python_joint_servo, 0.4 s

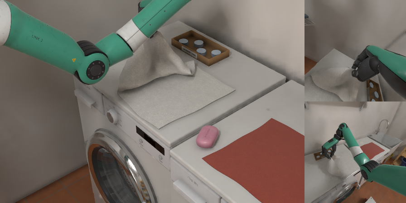R joints 4 39 77 51 -109 -71, 701 124 186, 0 18 -98, 3 98 18, 0, tips 23 50 152, 30 70 155, 6 66 153. Camera -152 -1028 962, 48 64 -60, 79 -62 -4
arm.servo_j([0.064, 0.685, 1.343, 0.888, -1.905, -1.241])
arm.gripper.move(0.000)
arm.move_thumb(0.023, 0.050, 0.152)
arm.move_index(0.030, 0.070, 0.155)
arm.move_middle(0.006, 0.066, 0.153)

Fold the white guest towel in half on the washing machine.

arm.servo_j([0.086, 0.685, 1.333, 0.894, -1.914, -1.262])
arm.move_thumb(0.025, 0.076, 0.141)
arm.move_index(0.029, 0.050, 0.147)
arm.move_middle(0.006, 0.059, 0.150)
